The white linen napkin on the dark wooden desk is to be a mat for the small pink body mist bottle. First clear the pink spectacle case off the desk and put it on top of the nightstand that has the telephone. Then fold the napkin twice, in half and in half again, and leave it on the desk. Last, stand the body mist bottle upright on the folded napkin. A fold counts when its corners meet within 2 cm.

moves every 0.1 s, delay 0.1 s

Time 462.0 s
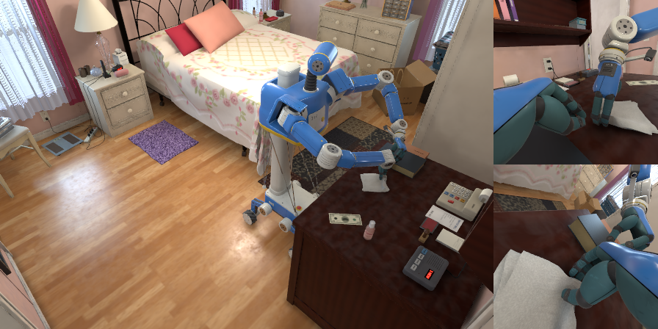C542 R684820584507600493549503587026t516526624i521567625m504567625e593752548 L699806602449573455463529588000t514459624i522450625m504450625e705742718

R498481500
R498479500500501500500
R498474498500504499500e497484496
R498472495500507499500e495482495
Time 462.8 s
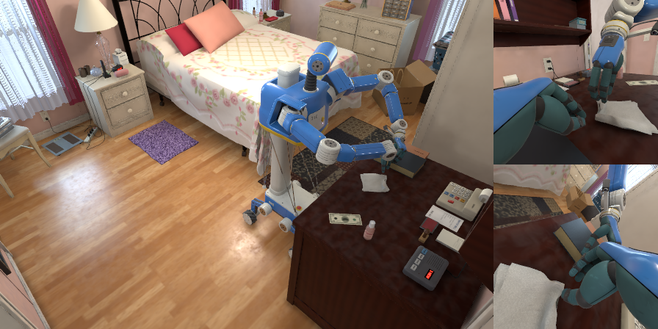C542 R683804583507600493557502582026t516526624i521567625m504567625e590742545 L699806602449573455463529588000t514459624i522450625m504450625e705742718

hold
hold
hold
R495500496500497500500
R491501490500494501500
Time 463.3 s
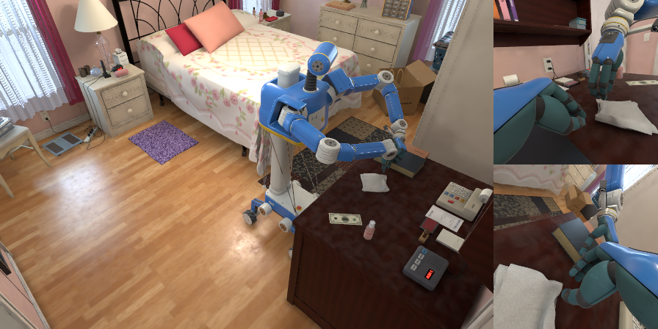C542 R683803582507600493558502581026t516526624i521567625m504567625e590742544 L699806602449573455463529588000t514459624i522450625m504450625e705742718

R486503480500490502500
R482504473501487503500
R479506469501484503500
R478506468500483503500e498506499
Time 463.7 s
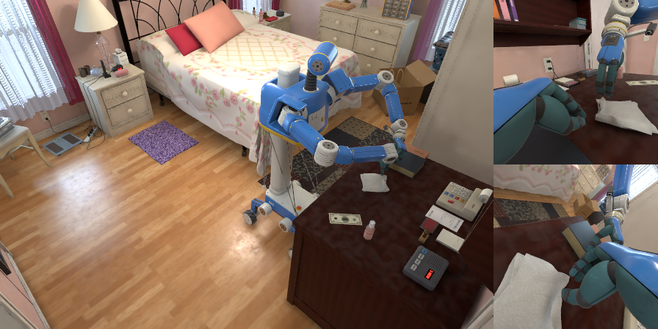C542 R679804575505600494547503588026t516526624i521567625m504567625e587745543 L699806602449573455463529588000t514459624i522450625m504450625e705742718

R477507467500482503500
R478506467500483504500
R480508471500483504500
R483510476500485503500
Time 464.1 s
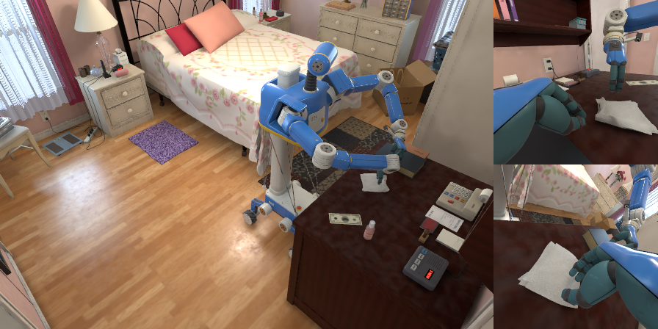C542 R670808562502600496524504597026t516526624i521567625m504567625e586748543 L699806602449573455463529588000t514459624i522450625m504450625e705742718

R487517483500491502500
R490523489
R493522494e502509502
R496518498
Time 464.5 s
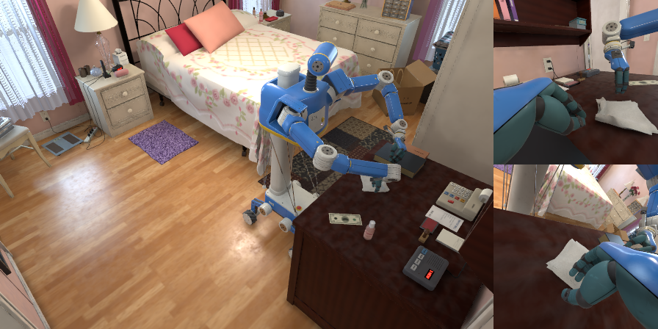C542 R665813554500600496510504599026t516526624i521567625m504567625e587752544 L699806602449573455463529588000t514459624i522450625m504450625e705742718

R498509500
hold
hold
R499501501500499500500
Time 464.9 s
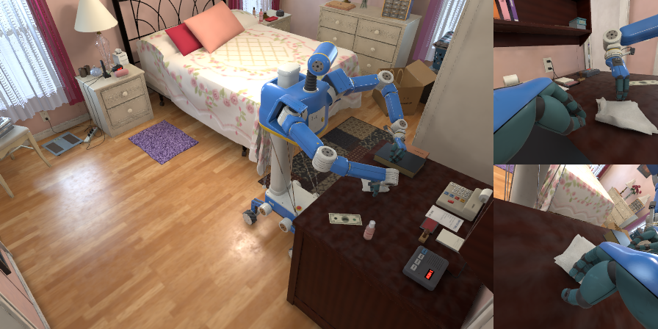C542 R664820553499600496510504599026t516526624i521567625m504567625e587754544 L699806602449573455463529588000t514459624i522450625m504450625e705742718

R499504502
R498505502
R497503501
R495501501
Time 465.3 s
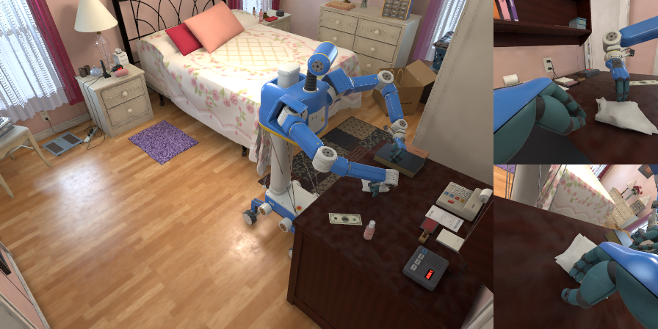C542 R664822554499600496509504600026t516526624i521567625m504567625e588755545 L699806602449573455463529588000t514459624i522450625m504450625e705742718

R494500500
R493500500
R494500500
hold
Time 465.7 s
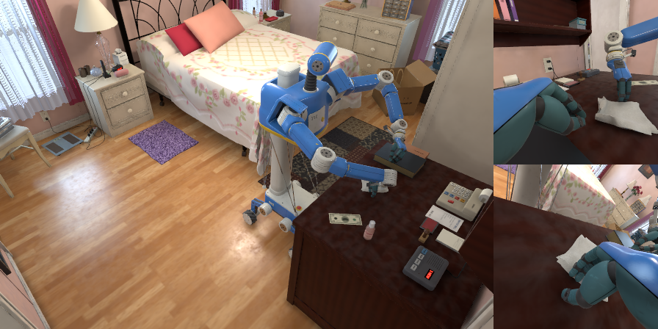C542 R662822554499600496509504600026t516526624i521567625m504567625e586755544 L699806602449573455463529588000t514459624i522450625m504450625e705742718

hold
Ri500501501
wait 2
R498498500i500502500 L491498496500498500500
R498496500 L482498492500495500500
R498494500 L469498487501492500500
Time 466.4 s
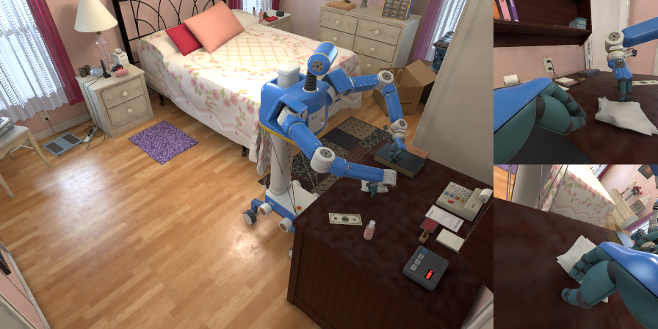C542 R662822554499600496509504600026t516526624i521567626m504567625e585755544 L699806602450573454462529588000t514459624i522450625m504450625e705742718

R499492500 L460497483501490499500
R500492500i500499500 L452496479501488499500e503520485
R501492500 L450496477501487499500e504525477
R503495499 L450496476500486499500e505528470
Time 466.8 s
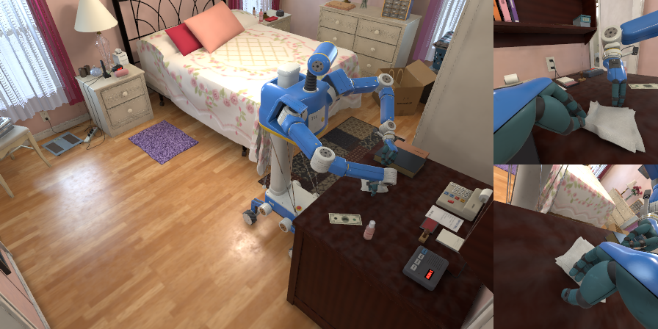C542 R662819554499600496509504599026t516526624i521568625m504567625e585754543 L684806595457574449451528583000t514459624i522450625m504450625e705747716

R506497498 L451498476501486499500
R509498498 L454501472501485499500
R510498497 L458506467501485499500e494543439
R509499497 L464512462501485499500e486544434
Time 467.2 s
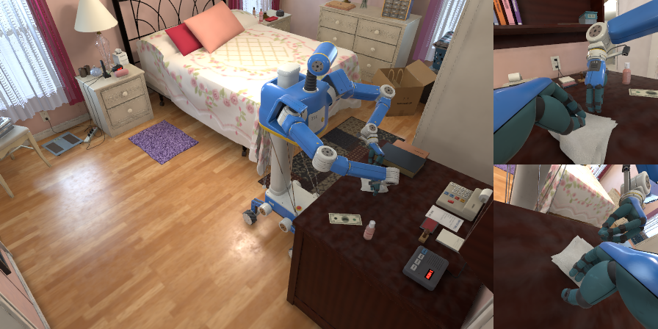C542 R664818553499600496509504600026t516526624i521567625m504567625e588753545 L665805584468575442436528572000t514459624i522450625m504450625e707760700

R508499498 L471516460501486499500e479539436
R505500499 L478518466501488499500
R503501500 L484518474501491499500
R501502500 L491517485
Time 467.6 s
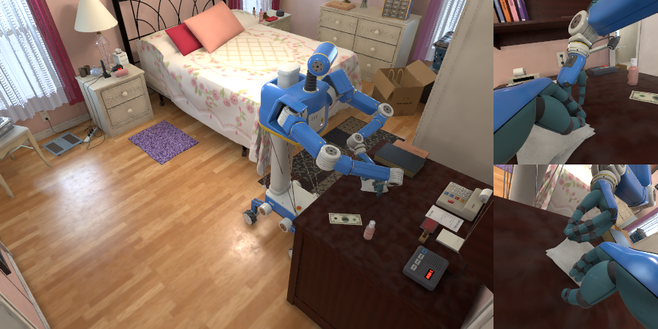C542 R668819552499600496509504600026t516526624i521567625m504567625e592754547 L653812569480576439423527558000t514459624i522450625m504450625e699777675

R500502501 L496515493
L500509499
L500503501
hold
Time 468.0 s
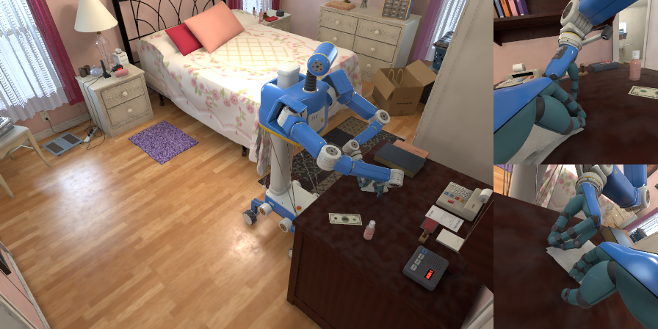C542 R669820552499600496509504600026t516526624i521567625m504567625e593755548 L651818564483577438421527556000t514459624i522450625m504450625e695782670

hold
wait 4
R499501502 L499502501
R499504503 L499506501e499501499
R500505503 L499507501e499501499
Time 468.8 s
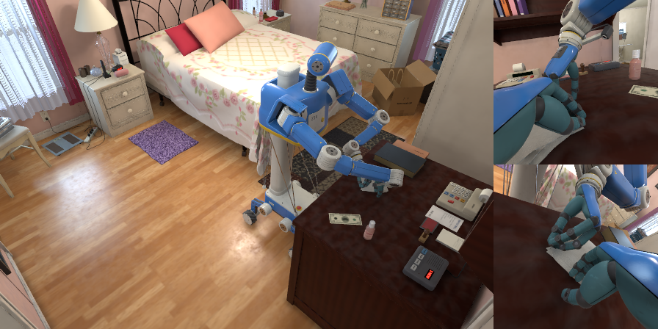C542 R669820552499600496509504600026t516526624i521567625m504567625e593755548 L651819564483577438421527556000t514459624i522450625m504450625e695782670

R500503501 L499504500
R498501501 L499502501t501496498i500506498m500503499
R496499501 Lt502490496i499510497m501505499
R495499501 Lt502486495i498512496m501506498
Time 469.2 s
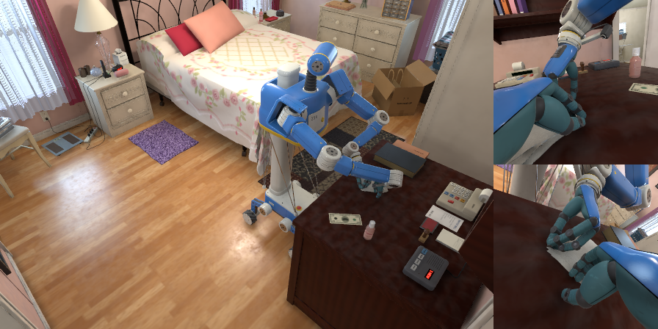C542 R668822553499600496509504600026t516526624i521567625m504567625e593756548 L651821564483577438422527556000t514459623i522451625m504451625e694783670

R495499500
R495499500 Lt503486495i498511495
R496499501i500501500
R497499501 Lt503486495
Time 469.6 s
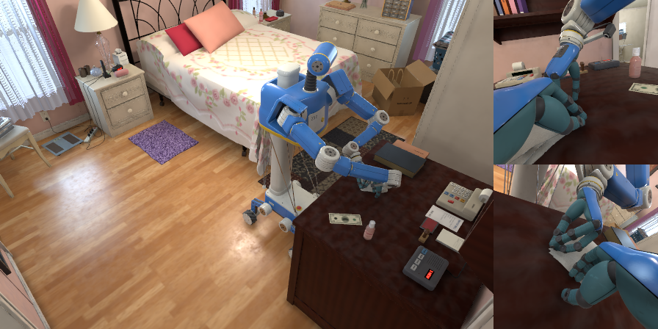C542 R667822553499600496509504600026t516526624i521567625m504567625e591756547 L651821564483577438422527556000t514458623i523453625m505452625e694783670

Li497509496
Ri501501500
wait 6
Ri499501500
hold
hold
Ri500500501
hold
hold
hold
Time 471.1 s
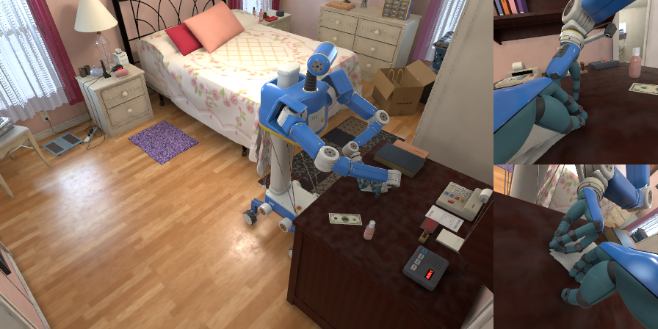C542 R666822553499600496509504600026t516526624i521567626m504567625e591756547 L651821564483577438422527556000t514457623i523453625m505452625e694783670

hold
hold
hold
hold
Ri500500499
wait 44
L499497500
L499494500
L496493500
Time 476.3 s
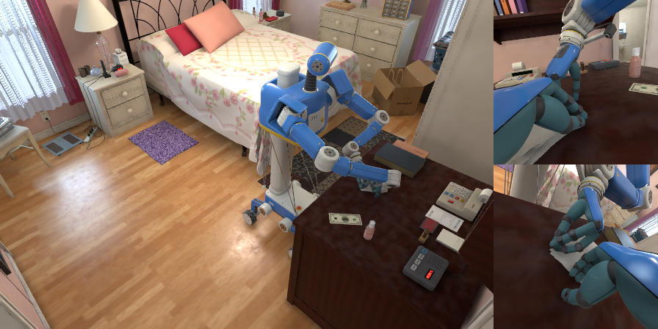C542 R666822553499600496509504600026t516526624i521567625m504567625e591756547 L651820564483577438422527556000t514457623i523453625m505452625e694783670

L494495501
L493499501
L494503501
L496505500t502493498i497503498m500501499
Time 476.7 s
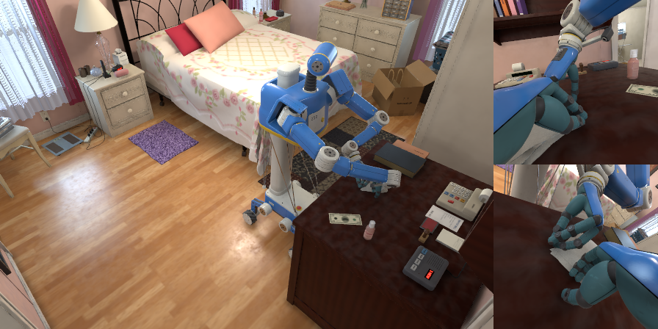C542 R666822553499600496509504600026t516526624i521567625m504567625e591756547 L649820564483577438422527556000t514457623i523453625m505452625e694783669

R499500500 L498505500t501500500i498499500m499499500
L499503501t501500500i498499500m499499500
L499502501t501499499
R498500501
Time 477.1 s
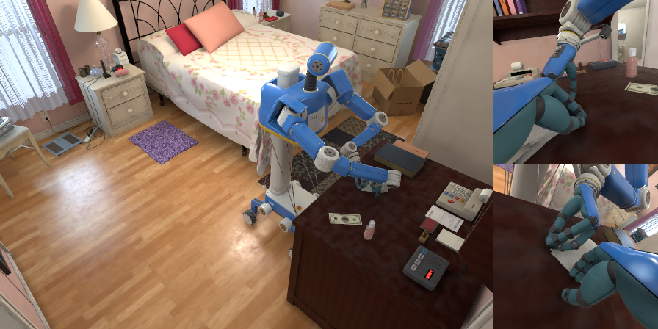C542 R666822553499600496509504600026t516526624i521567625m504567625e591756547 L648821564483576438422528556000t514458624i522450625m504450625e693784669

R497500501i500500501 Li500502499
R496499501m500501500 Li500505499m500502500
R496500501 Lt502493498i499508497m501504499
R496500500 Lt502487496i498511496m501506498
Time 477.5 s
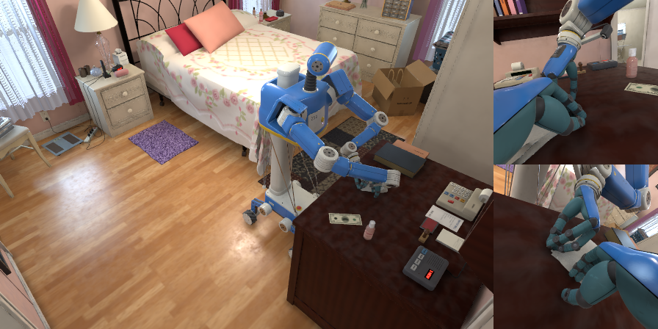C542 R666822553499600496509504600026t516526624i521567626m504567625e590756546 L648821564483576438422528556000t514458623i522450625m504450625e693785669

R497500500i501501500 Lt503486495i498512495m501506497
Lt503486495m500506497
R498500500 L499502501
Ri500502500
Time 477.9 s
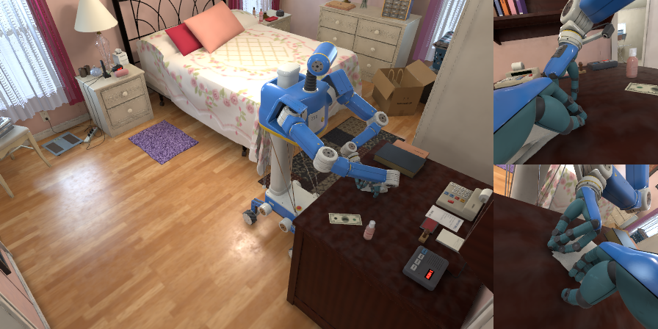C542 R665822553499600496509504600026t516526624i521566625m504568625e589756546 L648821564483576438422528556000t514457623i522452625m504451625e693785669

Lt503490497i498507497m500505498
Lt503487495i497510495m501506497
hold
Li498511495
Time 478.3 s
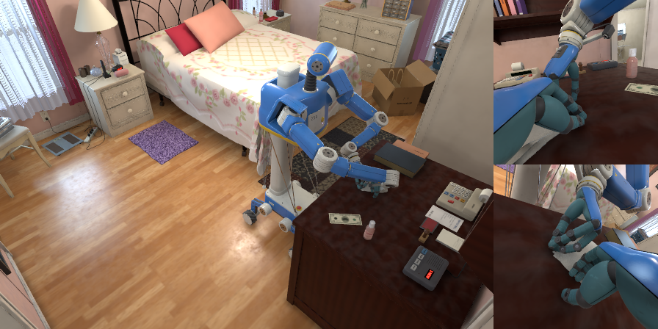C542 R665822553499600496509504600026t516526624i521567625m504568625e589756546 L648821564483576438422528556000t513457623i521451625m504451625e693785669

Li499512495
R499495501e501496500
R500488501e500491499 Lt504488495i499509496m500504497
R500485501501502499500 Lt502497499i501503499m499500499
R500489501503504498500i500499500 Lt502500500i501500500m499499500
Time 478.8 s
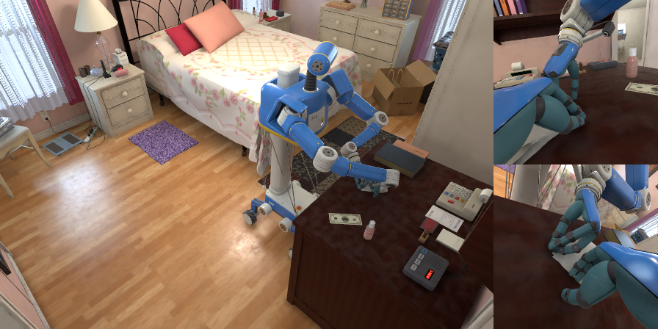C542 R665820553499600496509504600027t516526624i521568625m504568625e589754545 L648821564483577438422528556000t513457623i520451625m504451625e693784669

R500494501505506498500
R500497501506507498500 Lt501500499i500501499
R500497501506507498500
R499497501507507497500
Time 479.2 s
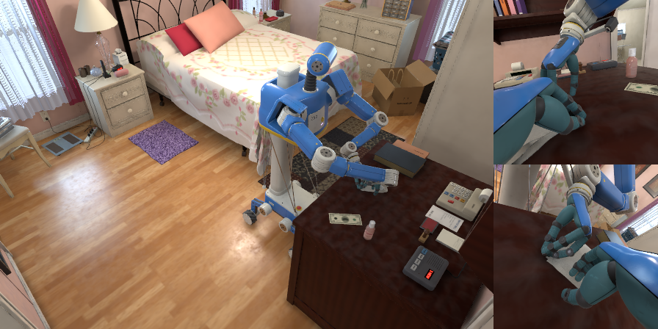C542 R665817554502600502517498599026t516526624i521567625m504568625e586754544 L648821564483576438422528556000t513458623i521450626m503450625e693785669

R499498502507507497500 Li500501500
R500498502506506498500
R500498502506506498500 Lm501501500
R500498501506507498500 Lt501499500
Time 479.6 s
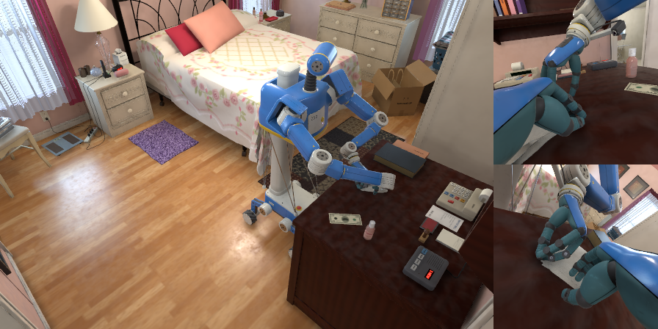C542 R665817555506599511526488596026t516526624i521567625m504568625e582757542 L648821564483577438422528556000t513458623i522449626m503450625e693785669

R499498502506507498500
R500498502506507497500 L500501501
R500498502506507497500
R500498501506507498500
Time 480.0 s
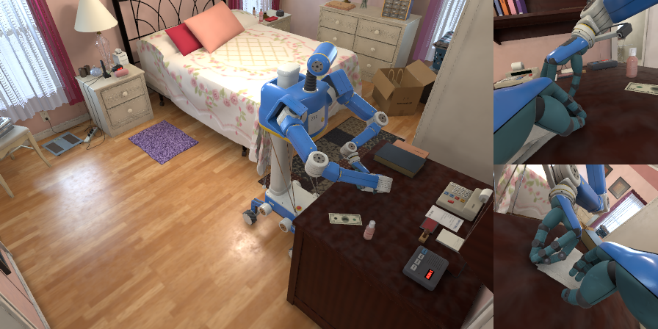C542 R665816555510598519534479592026t516526624i521567625m504568625e578760541 L648821564483577438422527556000t514458623i522450626m504450625e693785669

R499498502506507498500
R499498503506507497500
R499499502506507497500
R500498502507506497500e493504499
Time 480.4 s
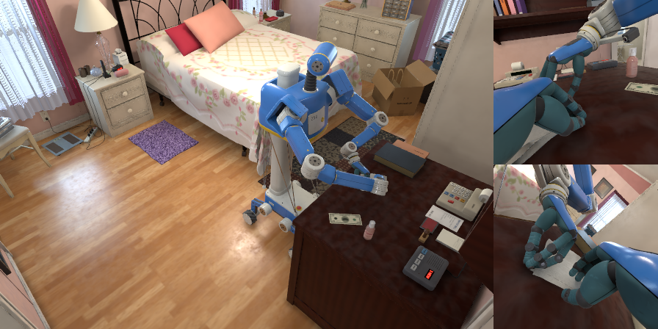C542 R665816556516595526543470585026t516526624i521567625m504568625e573763541 L648821564483577438422527556000t514458623i522450626m504450625e693785669

R500499502507506498500
R500498502506507498500 Li500502499
R499498502505507498500
R499498502505505498500 Lt501498500
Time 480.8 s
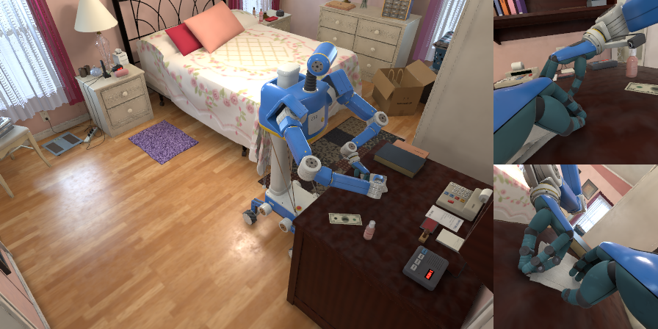C542 R666816557522592532549461578026t516526624i521567625m504568625e569765540 L648821564483577438422527556000t514458623i522450625m504450625e693785669

R499499502503503499500
R500499501
hold
hold
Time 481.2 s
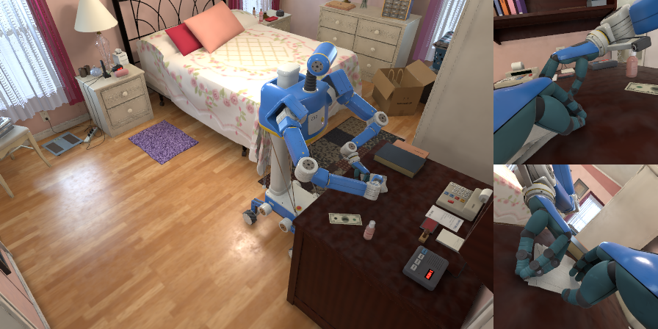C542 R666815557525590535552457573026t516526624i521567625m504568625e567766540 L648821564483577438422527556000t514458623i522450625m504450625e693785669

hold
hold
hold
R501499501
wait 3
Rt501501500i500502500
Rt519510500i501512501m500508503
Rt542528490i503543495m499527505
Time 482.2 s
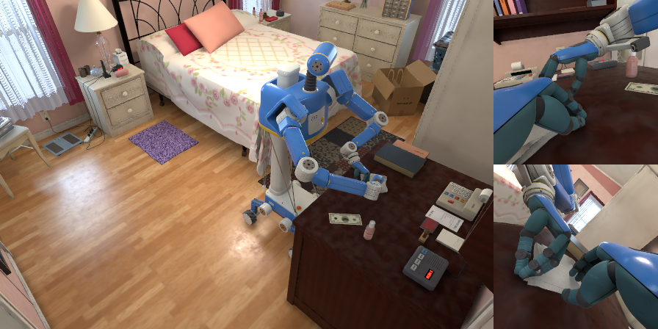C542 R666815557525590535552457574026t516526624i521567625m504568625e567766540 L648821564483577438422527556000t514458623i522450625m504450625e693785669

Rt549546474i504560483m500556497
Rt531557459i504558473m500568481
R499498503501500500500t500558455i502530482m501557472
Rt495547461i501512490 L502501498
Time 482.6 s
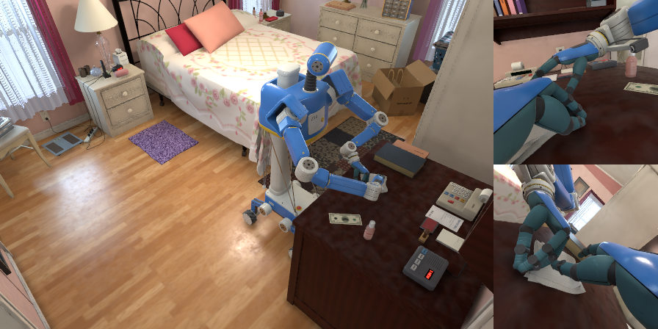C542 R666816555525591534553458574053t564556612i525626612m504622625e567766540 L647821565483577438421527555000t514459624i522450625m505454624e693785670

Rt493520481i500504496m500508493 Lt501498499
Rt496500500i496489510m500486511
Rt495484511i491456525m499444522
Rt486469514i492425525m500406497
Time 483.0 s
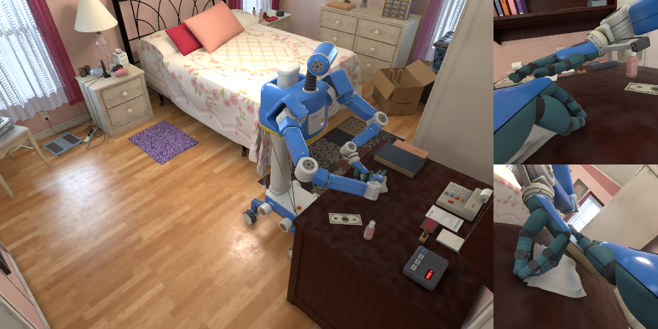C542 R666815558525590536552457573026t560601575i525637604m504648608e567767540 L648821564483577438421528555000t514459623i522450625m505451624e693785669

R500499500t475458507i495428512m502414462
Rt469458496i500450499m503450450
Rt477470495i500478496
Rt488486495i501491498
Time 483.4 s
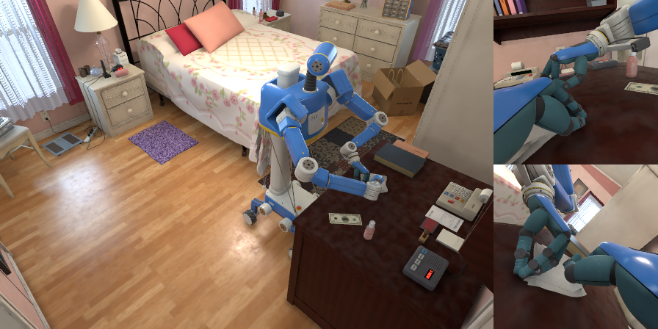C542 R666816557525590535552457573000t536561586i517557627m506547586e567767540 L648821564483577438422527556000t514459623i522450625m505451624e693785669

Rt495496498i500497499m500499496
R500501501t498498499i500497499
R500507500t498498499m500500499
R501513500t498499498
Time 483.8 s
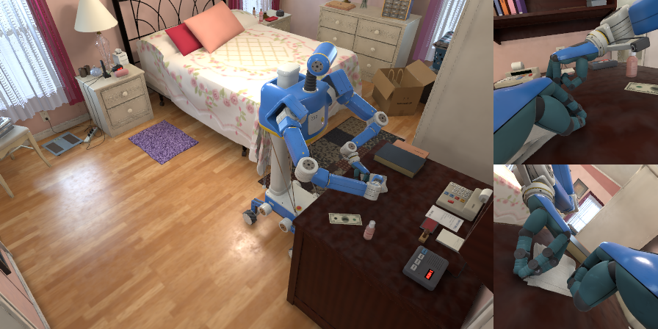C542 R666816557525590535552457573000t524546582i517549625m506544574e567767540 L648821564483577438422527556000t514459623i522450625m505451624e693785669

R501514499
R501513500t499500499
R500510500
R499506501
